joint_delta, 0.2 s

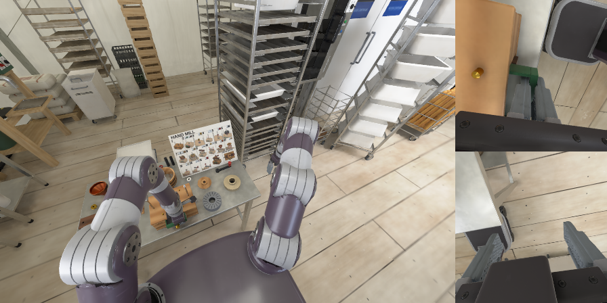R joints 43 45 18 80 0 37 -43, 398 -504 165, 0 0 -100, 0 -100 0, 94. L joints -20 40 33 102 1 6 110, 359 78 75, -2 1 -100, -100 -2 2, 9. Torso joints 808. Base. Camera 16 -32 883, 63 -26 -73, -39 -92 0

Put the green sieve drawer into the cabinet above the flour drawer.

L500500500500499501502515 B500500500
